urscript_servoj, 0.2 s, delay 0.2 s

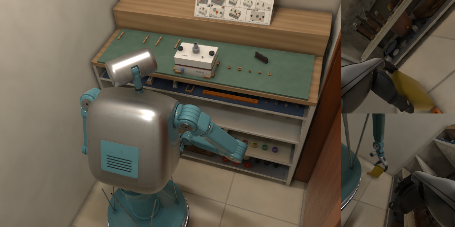R joints 34 48 -73 124 14 -37 7, 328 -69 414, 3 9 -100, 34 94 9, 26, tips 15 26 125, 21 67 125, 4 67 125. L joints 5 8 1 48 -5 14 7, 303 316 160, 5 10 -99, -100 3 -4, 96, tips 13 7 124, 21 -103 123, 4 -104 126. Torso joints 7. Base. Camera -687 -566 1984, 60 28 -74, 32 -94 -10
servoj([0.6018, 0.8305, -1.2760, 2.1575, 0.2512, -0.6488, 0.1213]) # right
rq_move(186) # right
set_thumb([0.015, 0.026, 0.125]) # right
set_index([0.021, 0.067, 0.125]) # right
set_middle([0.004, 0.067, 0.125]) # right
servoj([0.0890, 0.1410, 0.0177, 0.8403, -0.0874, 0.2526, 0.1177]) # left
rq_move(0) # left
set_thumb([0.013, 0.007, 0.124]) # left
set_index([0.021, -0.103, 0.123]) # left
set_middle([0.004, -0.104, 0.126]) # left
set_torso([0.007])
set_base([0.000, 0.000, 0.0000])

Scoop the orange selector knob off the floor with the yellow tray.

rq_move(187) # right
set_thumb([0.016, 0.026, 0.124]) # right
servoj([0.0947, 0.1403, 0.0182, 0.8278, -0.0876, 0.2603, 0.1168]) # left
rq_move(40) # left
set_thumb([0.013, -0.015, 0.127]) # left
set_index([0.021, -0.093, 0.126]) # left
set_middle([0.004, -0.090, 0.127]) # left
